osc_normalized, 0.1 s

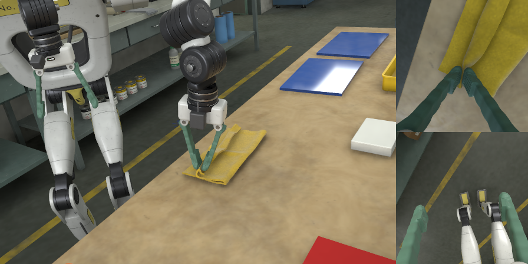R 428 71 962, 0 0 -100, 0 -100 0, 124. L 649 373 852, -7 -13 -99, 45 88 -14, 3. Camera 1435 287 1349, -88 10 -47, 18 98 -13

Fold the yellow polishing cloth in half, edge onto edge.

[0.000, 0.000, 0.000, 0.000, 0.000, 0.000, -1.00, 0.000, 0.000, 0.004, 0.000, 0.000, 0.000, 0.52]
